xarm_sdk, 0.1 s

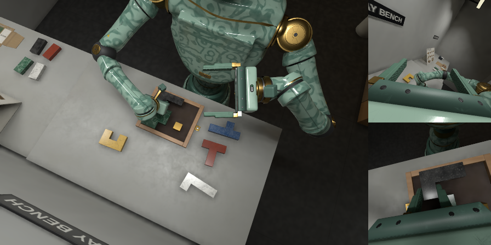R 338 -133 915, -52 0 -85, 0 100 0, 34. L 398 68 1312, 40 -91 -7, -88 -40 25, 110. Base. Camera 649 105 1823, -28 -11 -96, -40 92 1
right.set_servo_cartesian([337.9, -132.6, 915.1, 179.7, -31.6, -179.8])
right.set_gripper_position(266)
left.set_servo_cartesian([398.3, 68.3, 1312.3, 106.1, -75.2, 7.9])
left.set_gripper_position(850)
base.move(0.0, 0.0, 0.0)

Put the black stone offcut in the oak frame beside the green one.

right.set_servo_cartesian([337.5, -133.0, 908.7, 179.4, -31.8, -179.7])
right.set_gripper_position(0)
left.set_servo_cartesian([398.2, 68.4, 1312.4, 106.1, -75.2, 7.8])
base.move(0.0, -0.1, 0.0)
